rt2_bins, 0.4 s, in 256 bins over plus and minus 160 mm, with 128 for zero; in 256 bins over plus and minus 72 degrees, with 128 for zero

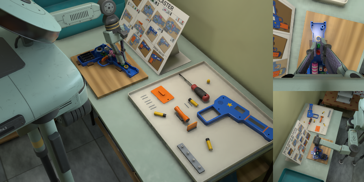R 604 216 71, 2 -35 -94, -100 -6 0, 10. Base. Camera -41 -734 1004, 43 56 -71, 78 -62 -3

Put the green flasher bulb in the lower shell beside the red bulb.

0 129 128 126 128 128 128 255 128 128 128
